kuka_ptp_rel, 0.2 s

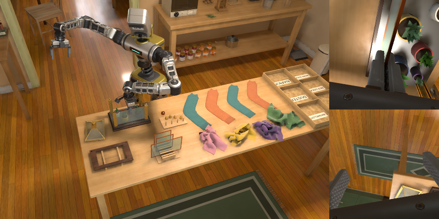R joints 137 76 -119 94 -78 89 -58, 445 -429 316, 28 9 -96, -93 27 -24, 110. L joints 87 52 -91 110 86 -87 26, 417 209 138, 0 0 -100, -54 -84 0, 3. Torso joints 482. Base. Camera 1357 1179 1449, -58 -42 -69, -61 79 3

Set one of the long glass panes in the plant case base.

L: PTP_REL {A1 -0.11, A2 -0.15, A3 0.06, A4 -0.53, A5 0.46, A6 -0.11, A7 -0.39}
L: GRIP(21.7)
